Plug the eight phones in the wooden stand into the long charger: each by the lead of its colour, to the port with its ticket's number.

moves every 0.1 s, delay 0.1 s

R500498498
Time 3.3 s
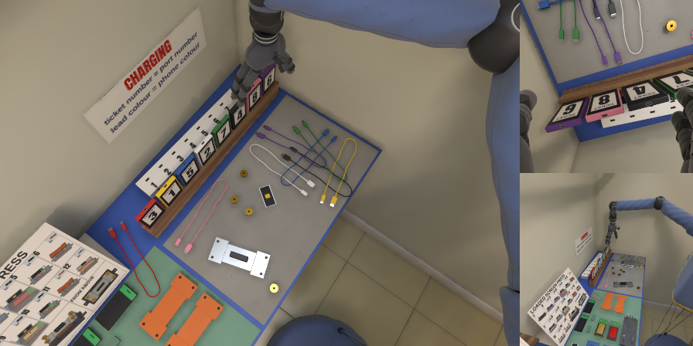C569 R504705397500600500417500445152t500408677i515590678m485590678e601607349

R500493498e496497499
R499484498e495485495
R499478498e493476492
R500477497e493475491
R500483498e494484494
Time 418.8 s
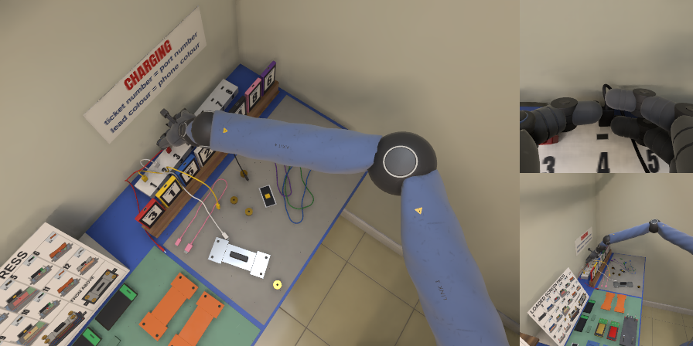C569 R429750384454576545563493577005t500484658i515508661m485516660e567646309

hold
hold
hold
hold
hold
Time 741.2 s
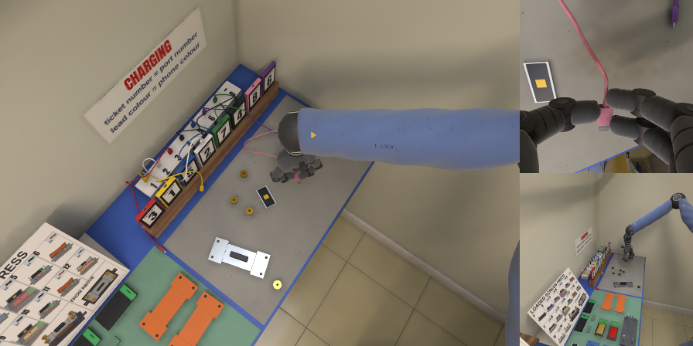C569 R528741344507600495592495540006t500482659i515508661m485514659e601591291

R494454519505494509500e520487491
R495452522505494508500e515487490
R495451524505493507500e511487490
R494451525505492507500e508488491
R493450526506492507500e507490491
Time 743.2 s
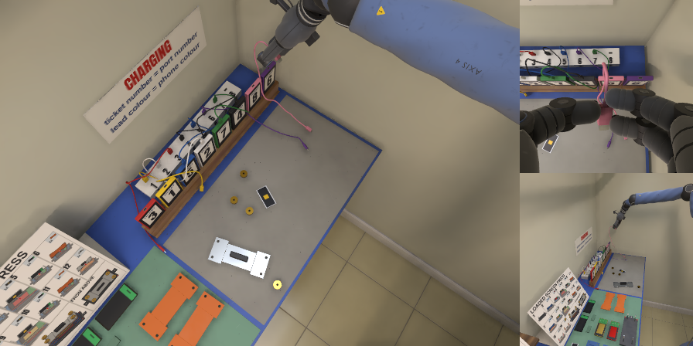C569 R509671397465591524564504577006t500483659i515508661m485514660e608578281

hold
hold
hold
hold
hold
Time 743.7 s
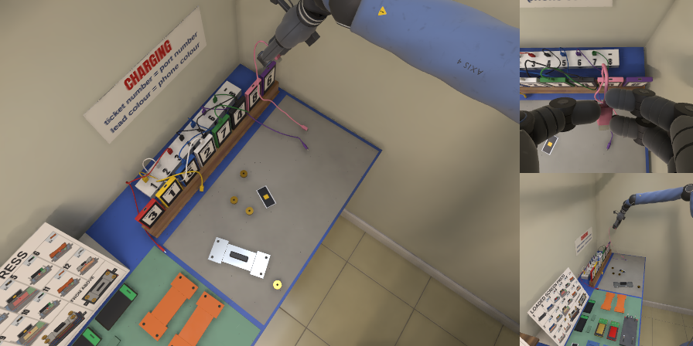C569 R509671397465590525564504577006t500483659i515508661m485514660e609579281

hold
hold
hold
hold
hold
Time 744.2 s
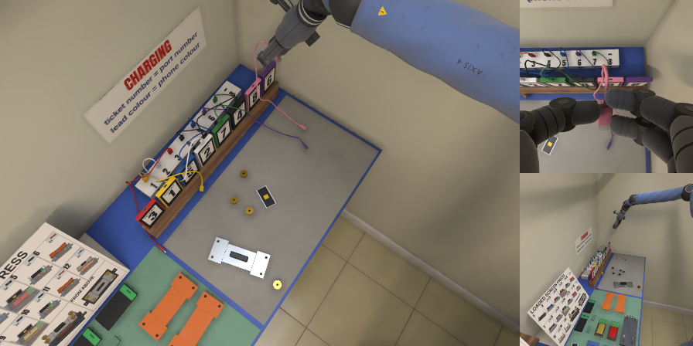C569 R509671397465590525564504577006t500483659i515508661m485514660e609579281

hold
R498501499
R493503501
R486508503501500501500
R481511505502500502500
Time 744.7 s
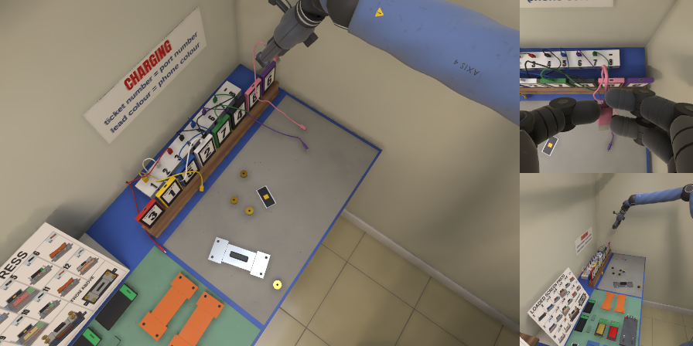C569 R507673397465590525564504577006t500483659i515508661m485514660e607580283

R477516507502501502500
R475518508502501503500
R475519510502501503500e484528521
R477520511501501503500t500505498e483530521
R479519510501501503500t500504498
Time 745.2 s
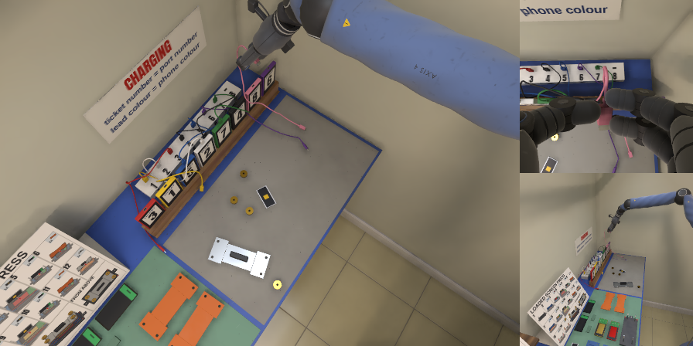C569 R494683402462588527565504576006t500483659i515508661m485514660e599590290

R482516509502501503500t500505498
R488510506
R493506503501501502500i500494497
Ri500495497
Rt500504498m500497499
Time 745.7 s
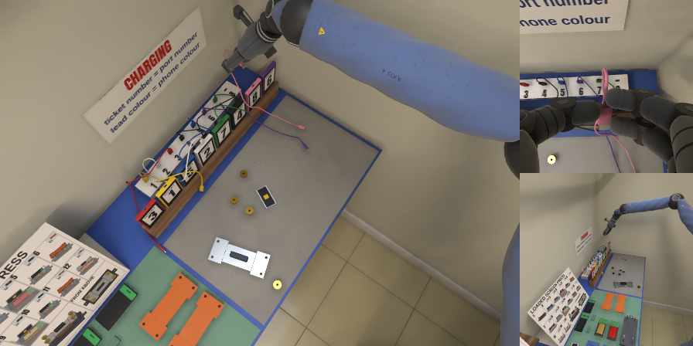C569 R486690407459586529566506575006t500483659i515508661m485514660e595596294

hold
R501498499
R501499500
R501502502
R500505505500501501500
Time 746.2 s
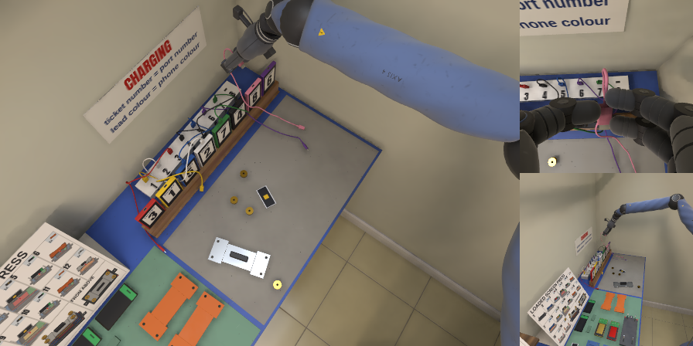C569 R486691407459586529566506575006t500483659i515508661m485514660e595596294

R499511511500502502500
R499516517500503503500
R497520520500504503500
R495523519500504503500
R492525517500503503500
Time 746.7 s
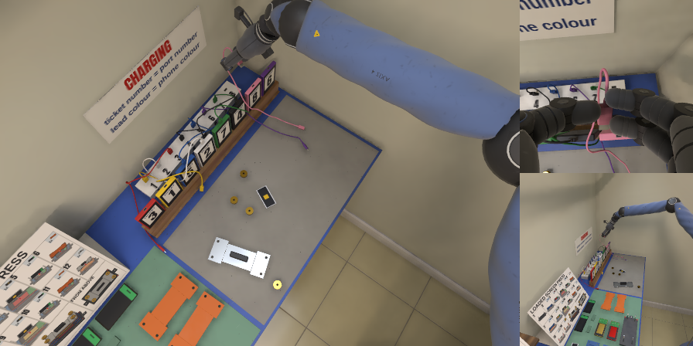C569 R484699415457585531569509572006t500483659i515508661m485514660e591607300

R490526515500503503500t500505498m500496498
R487528514501503504500t500505497i500494497
R485530513501503504500
R485530513501503503500
R486530511501502503500t500506497
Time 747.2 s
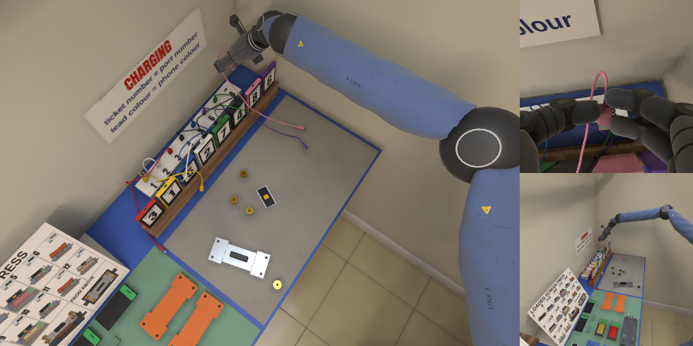C569 R477716424454583532572513568006t500483659i515508662m485514660e583622306

R487529508502501504500
R489528506502501504500e489539510
R491526504502501503500e489537509
R491523503502500502500t500505497e489535507
R493517501502500502500t500504498i500495497e490527505
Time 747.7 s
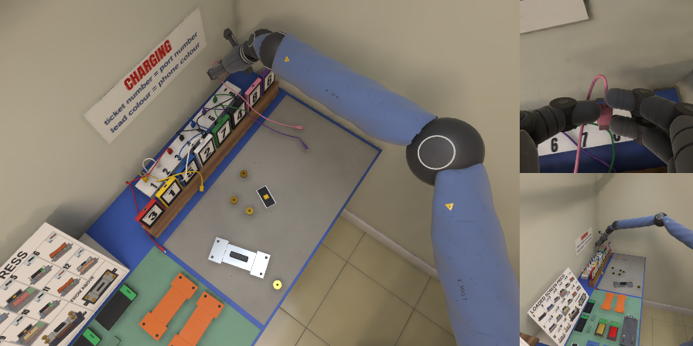C569 R470732429451580535573515567006t500483659i515508662m485514660e579637310

R497511500
R500503499
R501499498501500501500
hold
hold
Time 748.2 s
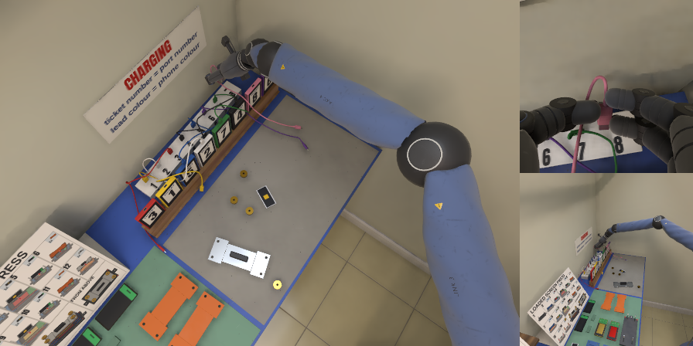C569 R468737429450578536572516567006t500483659i515508662m485514660e579639310

hold
hold
R502497498
hold
hold
hold
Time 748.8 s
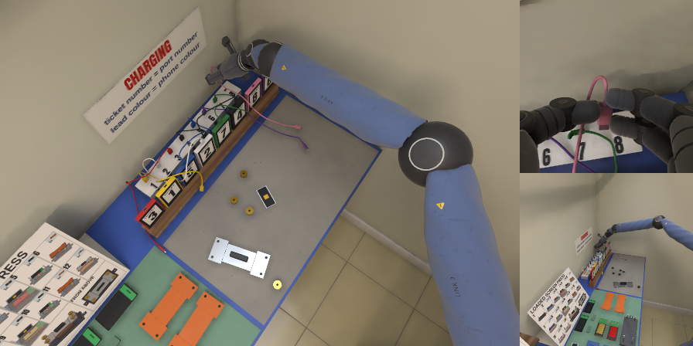C569 R468736429449578536572516567006t500483659i515508662m485514660e579639310

hold
hold
hold
hold
R503499501501499500500
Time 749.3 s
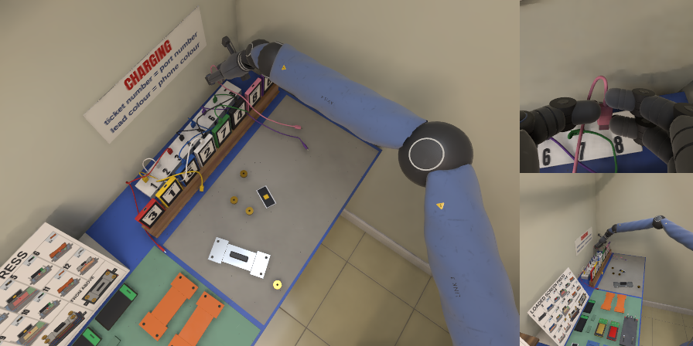C569 R468736429449578536572516567006t500483659i515508662m485514660e579639310

R505502505502498499500
R507507510503496499500
R508511513504495498500
R506513512506496497500
R503514507507497495500
